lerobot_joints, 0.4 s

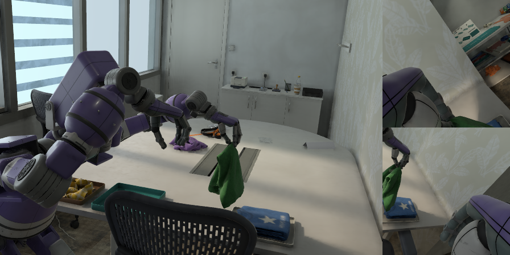R joints 135 34 -50 96 94 -88 16, 501 -45 473, 13 16 -98, 61 77 21, 27, tips 15 26 124, 21 68 125, 4 67 125, -13 69 122. L joints 112 87 -53 109 70 -66 31, 536 436 347, 34 5 -94, -93 -13 -34, 0, tips 16 -35 125, 20 -50 126, 8 -49 126, -13 -47 122. Torso joints 332. Base. Camera 946 -945 782, -38 89 -26, 91 41 6
{"right_j1.pos": 135.2, "right_j2.pos": 34.0, "right_j3.pos": -49.7, "right_j4.pos": 95.7, "right_j5.pos": 93.8, "right_j6.pos": -87.8, "right_j7.pos": 15.6, "right_grip.pos": 28, "right_thumb_x.pos": 14.9, "right_thumb_y.pos": 25.6, "right_thumb_z.pos": 124.4, "right_index_x.pos": 21.1, "right_index_y.pos": 67.8, "right_index_z.pos": 125.4, "right_middle_x.pos": 3.8, "right_middle_y.pos": 67.3, "right_middle_z.pos": 125.4, "right_ring_x.pos": -12.9, "right_ring_y.pos": 68.6, "right_ring_z.pos": 122.0, "left_j1.pos": 112.5, "left_j2.pos": 87.3, "left_j3.pos": -52.6, "left_j4.pos": 108.7, "left_j5.pos": 70.3, "left_j6.pos": -65.7, "left_j7.pos": 30.5, "left_grip.pos": 0, "left_thumb_x.pos": 15.9, "left_thumb_y.pos": -35.4, "left_thumb_z.pos": 125.2, "left_index_x.pos": 19.9, "left_index_y.pos": -50.3, "left_index_z.pos": 125.5, "left_middle_x.pos": 7.9, "left_middle_y.pos": -49.3, "left_middle_z.pos": 126.3, "left_ring_x.pos": -12.8, "left_ring_y.pos": -47.4, "left_ring_z.pos": 121.8, "t1.pos": 331.7, "forward.pos": 0.0, "left.pos": 0.0, "turn_left.pos": 0.0}

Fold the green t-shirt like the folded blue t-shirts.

{"right_j1.pos": 135.2, "right_j2.pos": 34.0, "right_j3.pos": -49.7, "right_j4.pos": 95.6, "right_j5.pos": 93.8, "right_j6.pos": -87.8, "right_j7.pos": 15.5, "right_grip.pos": 28, "right_thumb_x.pos": 14.8, "right_thumb_y.pos": 25.8, "right_thumb_z.pos": 124.3, "right_index_x.pos": 20.9, "right_index_y.pos": 68.3, "right_index_z.pos": 125.5, "right_middle_x.pos": 3.8, "right_middle_y.pos": 67.3, "right_middle_z.pos": 125.5, "right_ring_x.pos": -12.9, "right_ring_y.pos": 68.6, "right_ring_z.pos": 121.9, "left_j1.pos": 112.7, "left_j2.pos": 86.6, "left_j3.pos": -52.4, "left_j4.pos": 108.5, "left_j5.pos": 70.2, "left_j6.pos": -66.3, "left_j7.pos": 30.5, "left_grip.pos": 0, "left_thumb_x.pos": 18.6, "left_thumb_y.pos": -67.9, "left_thumb_z.pos": 111.0, "left_index_x.pos": 19.4, "left_index_y.pos": -32.4, "left_index_z.pos": 117.9, "left_middle_x.pos": 4.6, "left_middle_y.pos": -40.0, "left_middle_z.pos": 121.1, "left_ring_x.pos": -12.8, "left_ring_y.pos": -47.2, "left_ring_z.pos": 121.8, "t1.pos": 331.7, "forward.pos": 0.0, "left.pos": 0.0, "turn_left.pos": 0.0}
